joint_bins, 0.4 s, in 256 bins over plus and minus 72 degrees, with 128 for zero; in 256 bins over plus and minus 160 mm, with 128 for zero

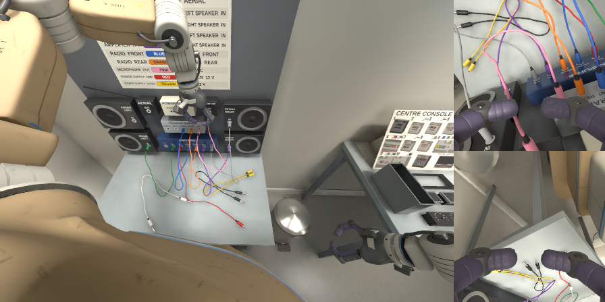R joints 73 59 -99 121 -47 -12 -22, 315 -218 171, 12 42 -90, -96 27 0, 20, tips 0 -19 130, 0 18 131. L joints 119 38 -121 94 -71 18 58, 442 318 329, 8 -2 -100, -6 100 -3, 19, tips 0 18 129, 0 -17 130. Torso joints 589. Base. Head 26 50. Camera 86 33 713, 57 28 -77, 43 -90 0

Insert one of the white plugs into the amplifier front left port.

128 128 128 128 128 128 128 41 128 128 128 128 128 128 133 159 125 167 135 110 80 42 128 129 129 128 128 129 128 128 128 128 128 128
